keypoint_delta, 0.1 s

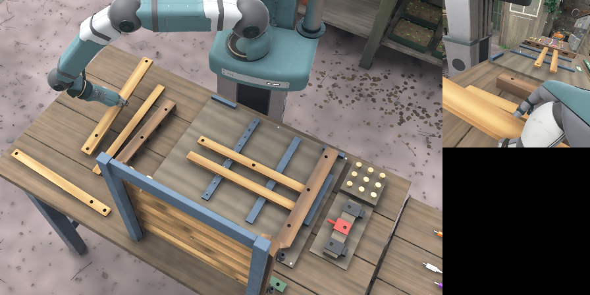R -365 1340 1028, 22 88 42, 88 0 -47, 21, tips 15 22 124, 15 72 125, 6 45 63. Base. Camera 1397, 0 85 53, 100 0 0

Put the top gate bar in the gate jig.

R500500500513500493487500507t503523494i503477494m500500500 B488500492
